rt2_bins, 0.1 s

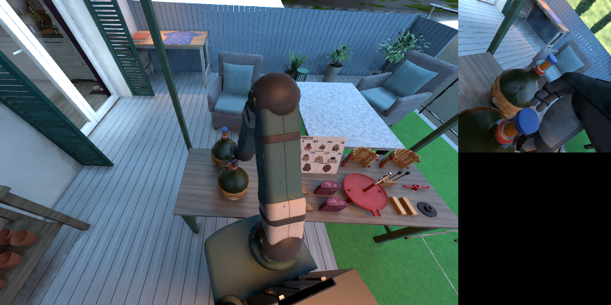R 507 -32 1075, 2 0 -100, 99 -10 2, 55, tips 15 12 125, 21 81 125, 4 81 125. Base. Head -17 52. Camera 12 151 1804, 59 -18 -78, -29 -96 0

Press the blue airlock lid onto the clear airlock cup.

0 128 128 130 128 128 128 113 128 128 128 128 128 128 128 128 128 128 128 128 128 128
